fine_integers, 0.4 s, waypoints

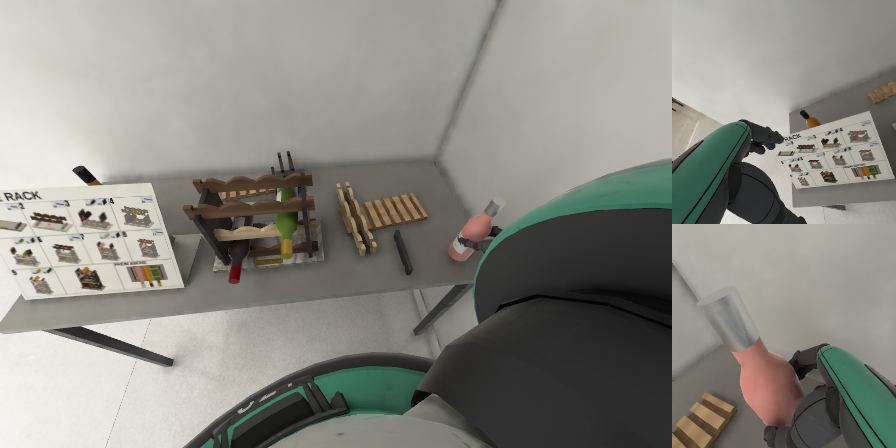R 252 -548 128, 82 -1 -57, -1 -100 0, 51, tips 13 15 124, 23 80 125, 6 81 125, -10 42 56, -22 41 51. L 484 355 567, 0 0 -100, -100 0 0, 96, tips 15 12 123, 21 -106 124, 4 -106 125, -13 -107 122, -28 -104 102. Base. Head -27 50. Camera 80 -36 657, 55 -29 -78, -45 -89 1
25246,-54832,12825,27787,-133,14448,5067,1286,1469,12437,2322,7952,12517,571,8119,12489,-977,4164,5620,-2184,4108,5146,48421,35474,56705,22197,-22217,-1,9600,1502,1199,12308,2111,-10566,12423,402,-10620,12530,-1256,-10690,12154,-2815,-10437,10222,0,0,0,-4699,8727

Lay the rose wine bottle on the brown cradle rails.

25252,-54835,13699,27765,-96,14473,3596,1812,4889,11518,2186,6065,12195,531,6389,12070,-1078,4355,5540,-2181,4198,5058,48401,35556,56674,22195,-22214,7,9600,1501,1199,12308,2111,-10566,12424,402,-10620,12530,-1256,-10691,12154,-2815,-10437,10222,-2,-2,1,-4678,8720
